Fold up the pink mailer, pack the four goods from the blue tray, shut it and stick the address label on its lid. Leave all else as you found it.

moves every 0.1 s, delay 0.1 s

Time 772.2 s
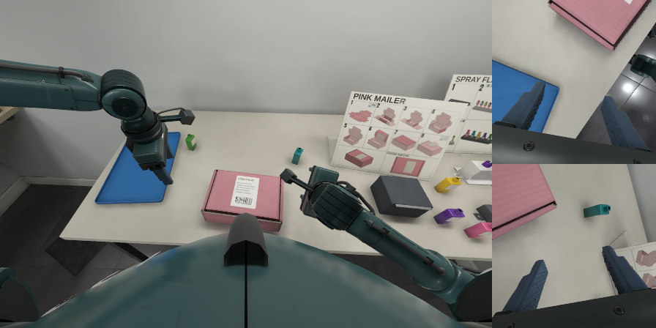C550 R545617328511571570528430566070e601603255 L452600329501600508519508402071e389519291 E500550

hold
hold
hold
hold
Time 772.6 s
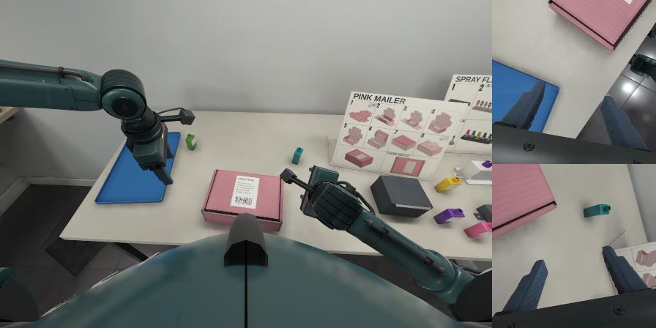C550 R545617328511571570528430566070e601603255 L452600329501600508519508402071e389519290 E500550

done
